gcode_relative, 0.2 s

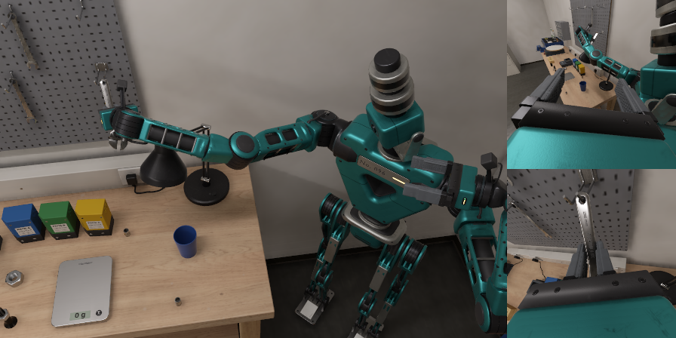R 439 -703 455, -32 -83 -46, -89 43 -16, 21. L 255 103 571, 23 -97 -12, -96 -21 -19, 94. Camera 971 207 1346, -51 -39 -76, -60 80 0

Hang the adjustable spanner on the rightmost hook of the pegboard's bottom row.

T1 G91 G1 X0.0 Y0.0 Z0.0 A0.0 B0.0 C0.0 S40.8
